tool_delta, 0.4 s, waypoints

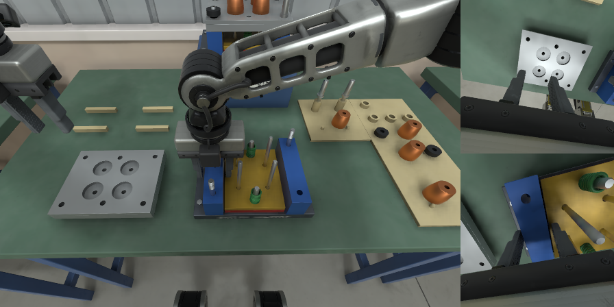R -33 366 241, 0 100 0, 100 0 2, 48. L -299 247 255, 0 100 0, 100 0 0, 39. Base. Head 0 52. Camera 420, 0 79 62, 100 0 0

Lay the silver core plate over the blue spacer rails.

R500496475500500500510 L497498501501500528519 B500500500 E500500
